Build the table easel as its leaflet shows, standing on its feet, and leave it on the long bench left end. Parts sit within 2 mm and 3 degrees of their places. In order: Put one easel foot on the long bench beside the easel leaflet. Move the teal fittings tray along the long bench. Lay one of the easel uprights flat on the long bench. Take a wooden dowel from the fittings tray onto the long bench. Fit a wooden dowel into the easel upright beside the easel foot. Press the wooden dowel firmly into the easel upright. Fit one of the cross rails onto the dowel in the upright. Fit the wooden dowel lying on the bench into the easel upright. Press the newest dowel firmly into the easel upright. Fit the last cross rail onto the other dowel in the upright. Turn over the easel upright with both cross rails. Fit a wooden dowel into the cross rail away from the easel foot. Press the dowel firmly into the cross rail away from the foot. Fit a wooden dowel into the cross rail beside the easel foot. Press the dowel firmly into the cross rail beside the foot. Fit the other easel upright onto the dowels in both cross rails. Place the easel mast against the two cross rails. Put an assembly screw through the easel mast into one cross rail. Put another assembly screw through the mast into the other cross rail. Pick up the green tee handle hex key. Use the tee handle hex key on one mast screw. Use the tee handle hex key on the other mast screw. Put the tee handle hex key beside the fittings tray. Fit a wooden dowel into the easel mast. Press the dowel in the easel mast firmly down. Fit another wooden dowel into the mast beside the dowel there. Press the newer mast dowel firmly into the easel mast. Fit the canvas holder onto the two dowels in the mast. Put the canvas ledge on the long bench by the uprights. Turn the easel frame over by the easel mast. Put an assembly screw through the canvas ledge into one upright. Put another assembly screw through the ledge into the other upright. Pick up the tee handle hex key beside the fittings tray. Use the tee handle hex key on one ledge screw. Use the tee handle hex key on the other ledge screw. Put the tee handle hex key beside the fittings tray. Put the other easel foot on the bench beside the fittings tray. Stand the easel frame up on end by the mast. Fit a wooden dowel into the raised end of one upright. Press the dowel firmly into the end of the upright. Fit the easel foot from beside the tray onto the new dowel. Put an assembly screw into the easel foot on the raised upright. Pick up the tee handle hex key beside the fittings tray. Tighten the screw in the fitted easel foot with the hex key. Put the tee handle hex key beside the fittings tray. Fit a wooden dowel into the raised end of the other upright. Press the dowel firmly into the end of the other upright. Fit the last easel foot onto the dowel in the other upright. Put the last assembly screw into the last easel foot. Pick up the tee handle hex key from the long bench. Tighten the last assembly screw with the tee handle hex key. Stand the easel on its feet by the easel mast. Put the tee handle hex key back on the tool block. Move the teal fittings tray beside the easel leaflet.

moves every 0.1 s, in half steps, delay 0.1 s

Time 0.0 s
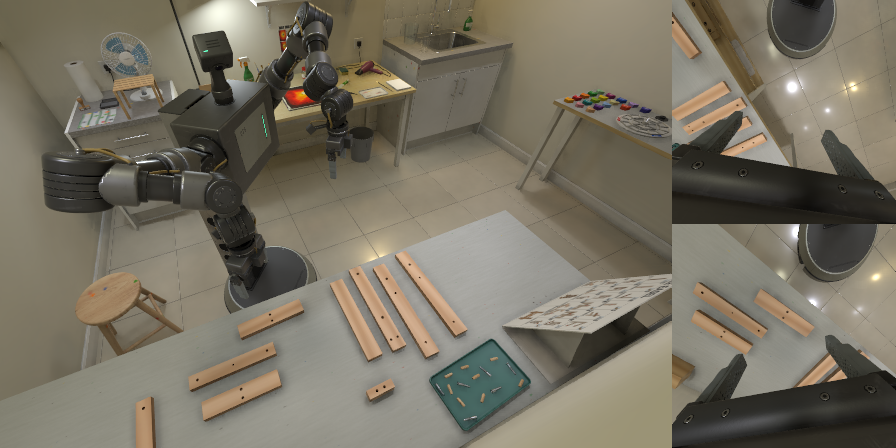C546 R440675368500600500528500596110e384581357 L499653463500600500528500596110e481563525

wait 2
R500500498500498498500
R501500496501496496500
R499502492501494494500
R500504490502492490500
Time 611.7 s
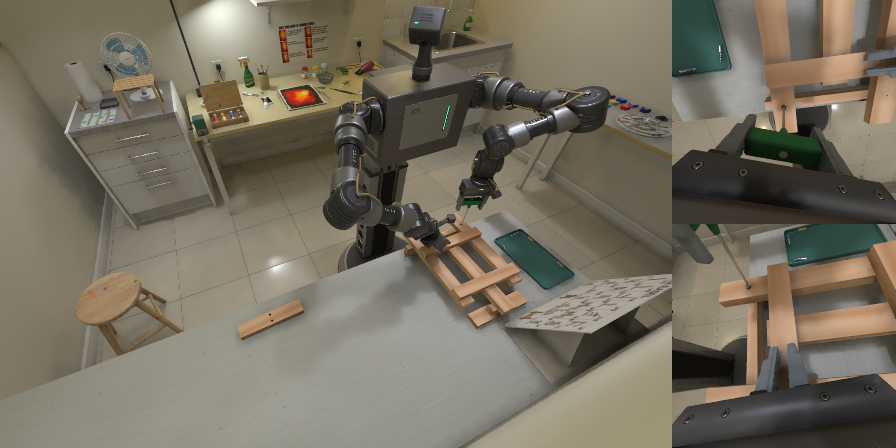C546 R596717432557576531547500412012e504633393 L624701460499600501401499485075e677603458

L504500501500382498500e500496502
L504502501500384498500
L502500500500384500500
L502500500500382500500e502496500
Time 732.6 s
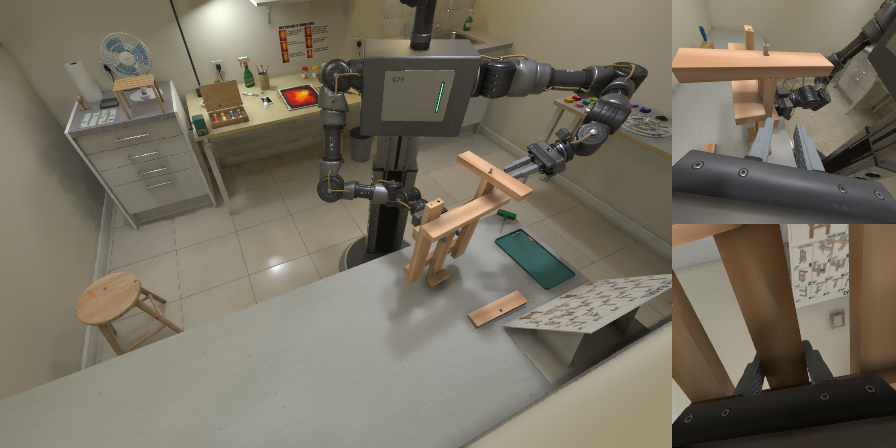C546 R588679405550498413587500550048e492684474 L631646437412545489490504599029e724601500

L570596539499486506500e502514578
L568596539497488506500e499512563
L568598541497488504500
L568598541497486504500
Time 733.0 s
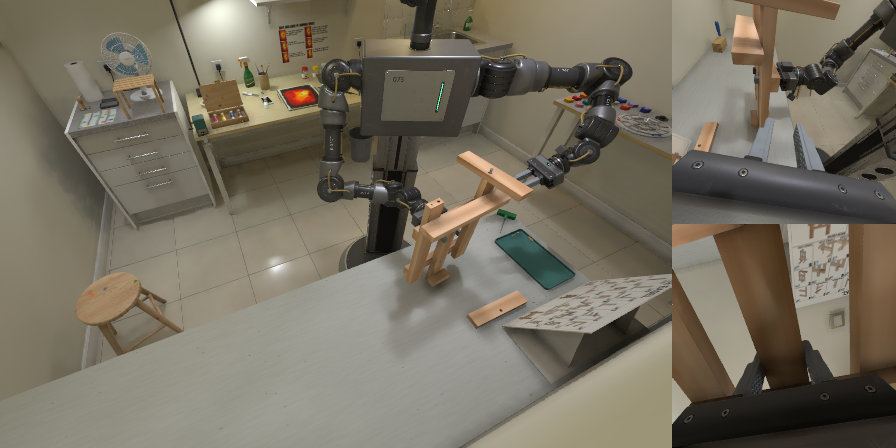C546 R588679405550499413587500550048e492684474 L643663444411542481482505598029e725603511

L568596541499486504500e500486510
L570596541499486506500e504480478
L572596541497486506500e504488452
L570594539497486506500e503506438
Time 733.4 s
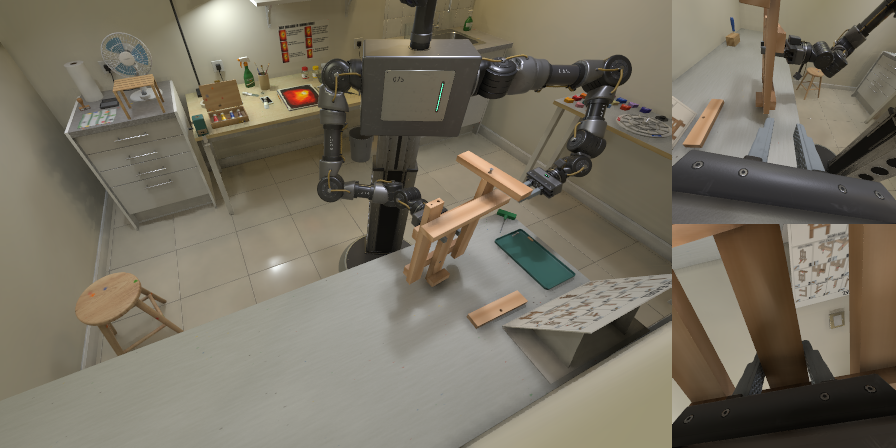C546 R588679405550498413587500550048e492684474 L657682452412538472472505596029e724601514

L562584538497484506500e498528431
L553574536497480506500e493550428
L540558536495476507500e487572435
L531544532494474509500e483590448
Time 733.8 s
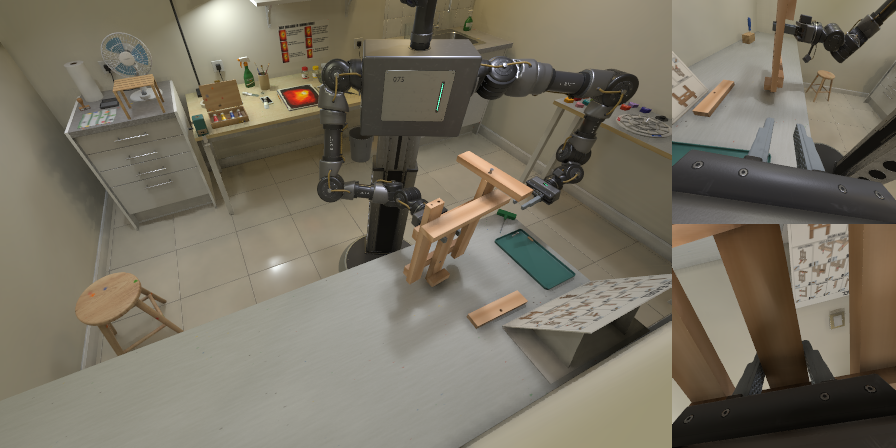C546 R588679405550499413587500550048e492683474 L669698460414534461461506592029e724606500

L521532530494472511500e480594474
L512518522494474511500e481580493
L507512518496476511500e485564514
L505508515496478511500e488550530
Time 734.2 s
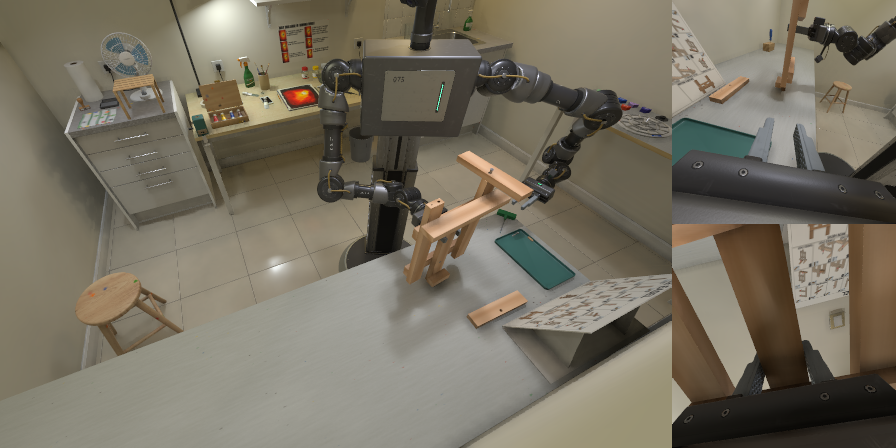C546 R588679405550499413587500550048e492683474 L674704466421526445445506583029e720625495

L505510517496480509500e493540550
L507510518494480509500e493532562
L509512520495480507500e493530574
L510514522497478508500e490530579
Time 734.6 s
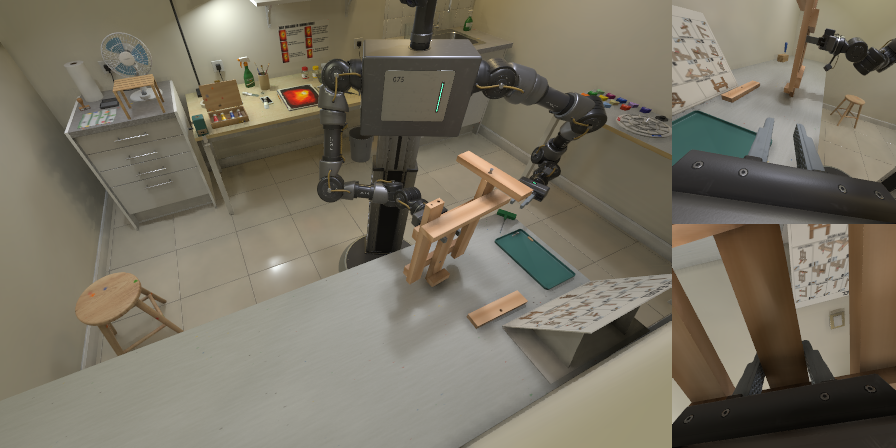C546 R588679405550499413587500550048e492684474 L675706469426520435435505576029e719630503

L512514524497478508500e484530576
L514514525496478509500e478534575
L516520525496476509500e471542582
L517534527494472511500e452558597
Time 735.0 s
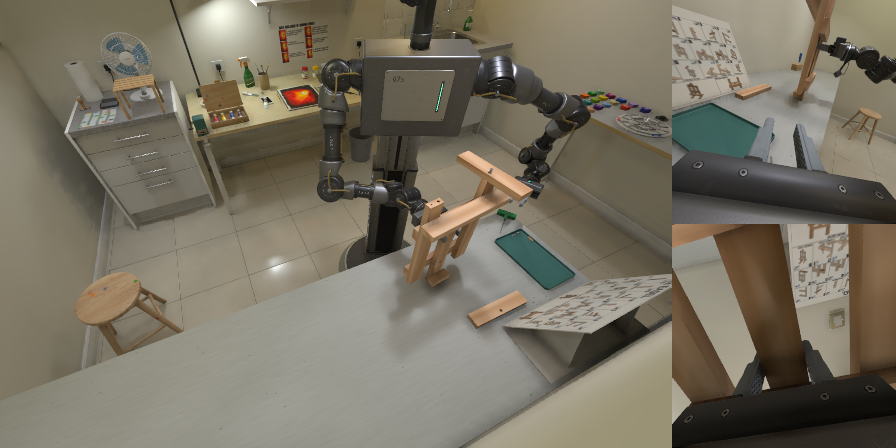C546 R588679405550499413587500550048e492683474 L677709474436515425424503565029e716637518

L516548523494474509500e438568595
L511558516497482506500e433570579
L505564507e433568555
L502566500500496500500e434568537
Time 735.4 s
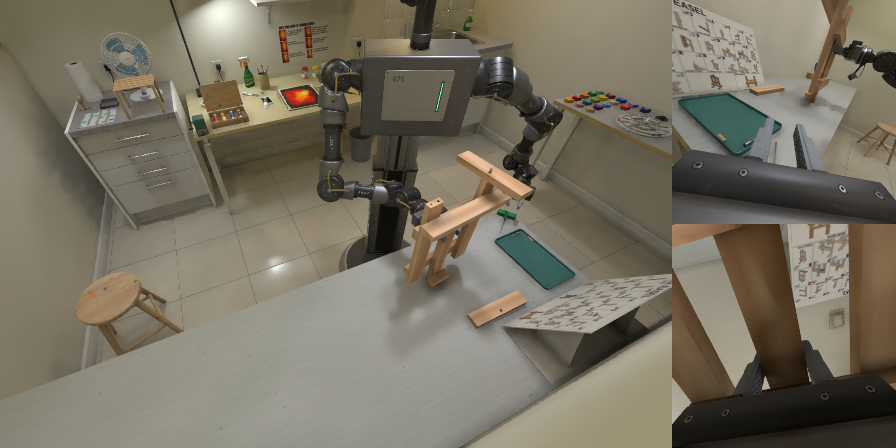C546 R588679405550498413587500550048e492683474 L680719479446509416416500554029e705649535

L502556498e443558522
L502540498e459540513
L502522500
hold
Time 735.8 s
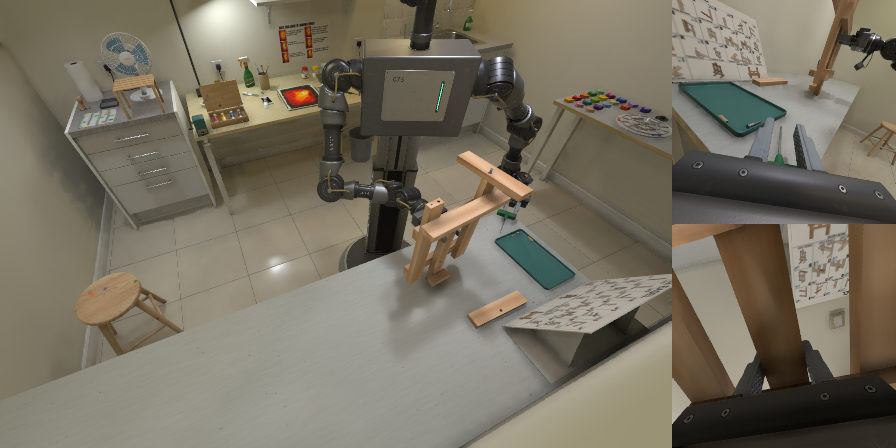C546 R588679405550499413587500550048e492683474 L681729479447509415415500553029e693661541

hold
hold
hold
hold
L500500500500500500540
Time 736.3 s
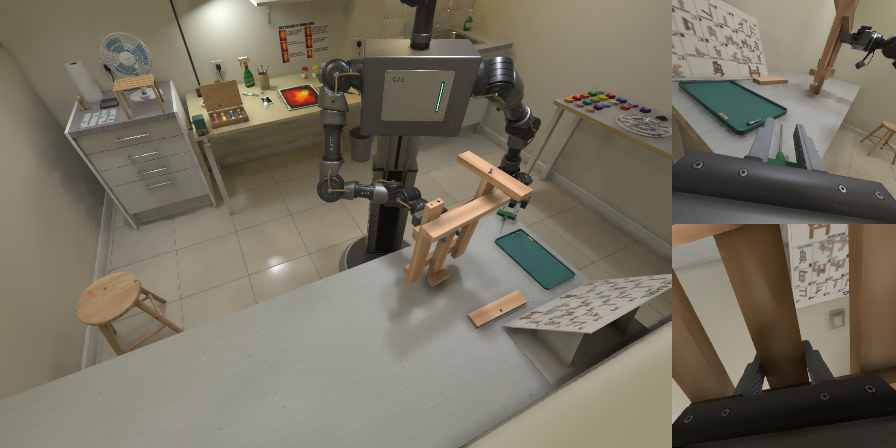C546 R588679405550499413587500550048e492683474 L681729479447509415415500553029e693661541

L500500500500500500540
L500500498500500500540
L498500498500500500540
L498500498500500500535
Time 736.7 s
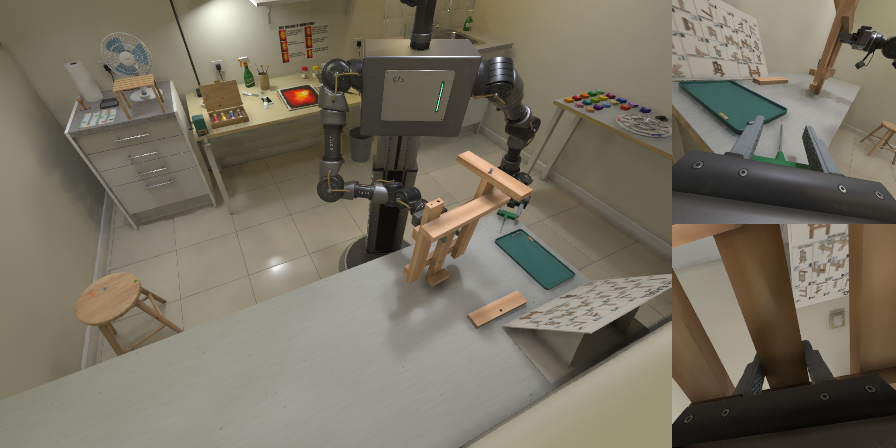C546 R588679405550499413587500550048e492683474 L681729479447509415415501553061e693662541

L500500500
hold
hold
hold
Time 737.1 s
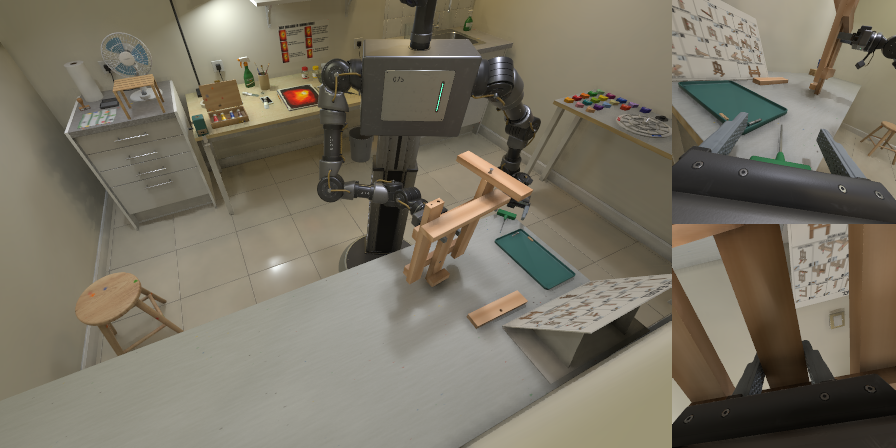C546 R588679405550499413587500550048e492683474 L681729479447509415415501553096e693662541

hold
L497510504
L497520508500500502500
L496530509e460532509
L499532506e460532505
L500532502
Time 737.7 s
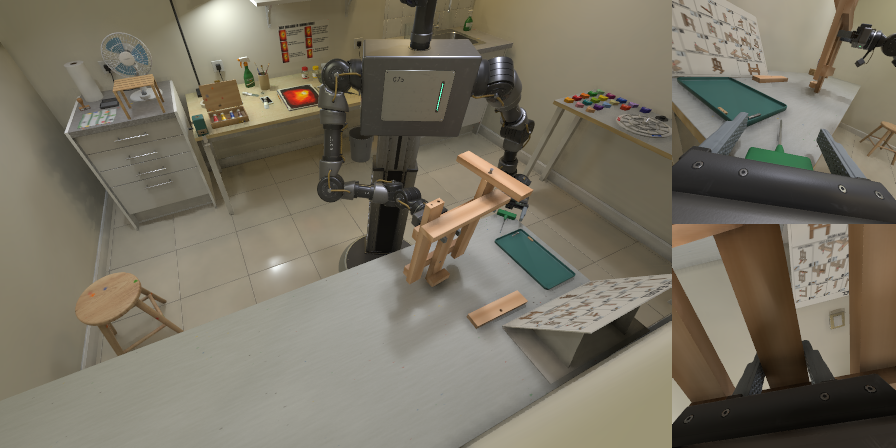C546 R588679405550499413587500550048e492683474 L680733480447508415415500553096e686667542

L498528500
L498522500
L498516500500500500500
hold
